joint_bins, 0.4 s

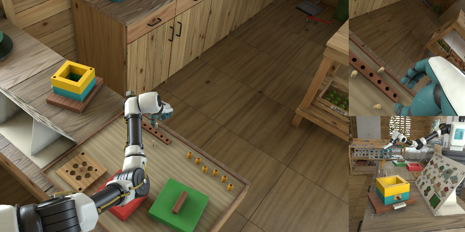R joints 33 45 69 18 -79 34, 497 -638 167, -2 2 -100, 64 -77 -3, 36, tips 15 21 124, 24 72 125, 6 72 125, -10 40 66, -22 39 59. Torso joints 459. Base. Camera -451 -224 1288, 61 -32 -72, -37 -93 10

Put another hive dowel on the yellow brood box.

98 122 129 126 161 135 49 128 133 127 128 126 128 128 126 127 128 128 127 128 128 128 128 128 128 128
